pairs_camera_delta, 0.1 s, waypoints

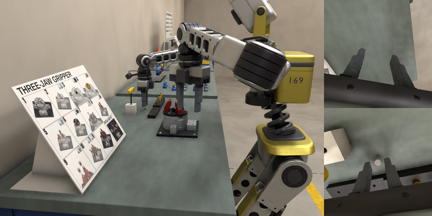R -84 -22 1486, 1 96 26, 14 -26 95, 26. L 79 -5 897, 0 96 26, 79 16 -60, 50. Base. Camera 1257, 0 -97 -26

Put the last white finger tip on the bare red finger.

R: position x=+0 y=+17 z=+4 rotation rx=-0.3 ry=-0.5 rz=+0.1 | L: position x=+0 y=+0 z=+1 rotation rx=+0.0 ry=+0.2 rz=+0.1 grip=+1 | base forward=+0 left=+0 turn_left=+0.0
